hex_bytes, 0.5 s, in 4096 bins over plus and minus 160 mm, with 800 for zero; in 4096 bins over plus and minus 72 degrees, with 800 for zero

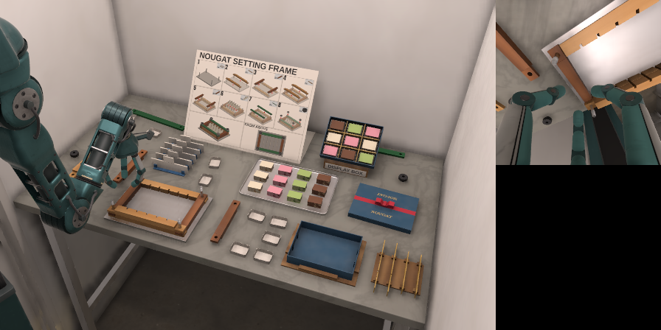R -359 930 1078, -6 99 -16, 18 -15 -97, 47, tips 0 -32 153, 28 16 152, -27 16 152. Base. Camera 1012, 0 63 78, 100 0 0

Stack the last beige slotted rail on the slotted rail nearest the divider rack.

5B12B077985F8714A1AE5800800800800800800800800800800800800
